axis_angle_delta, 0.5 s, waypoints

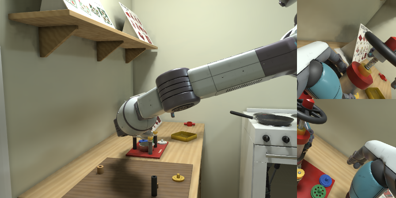R 757 -315 195, 17 4 -98, 96 22 17, 119, tips 21 -14 152, 30 130 154, 6 130 154. L 785 -126 147, -46 -82 -35, -87 49 0, 42, tips 21 -27 153, 30 -89 154, 6 -89 154. Base. Camera 282 1089 457, 37 -92 -12, -93 -37 -1

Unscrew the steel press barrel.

right position: 0.0 0.0 0.1; thumb: 0.0 0.0 0.0; index: 0.0 0.0 0.0; middle: 0.0 0.0 0.0
left position: -0.2 0.0 0.6; rotation: -0.02 0.04 1.00 7.9; gripper: 2.7; thumb: 0.5 -4.4 -1.5; index: -0.1 3.1 -1.0; middle: 0.0 1.7 -0.5
base: 0.0 0.0 0.0
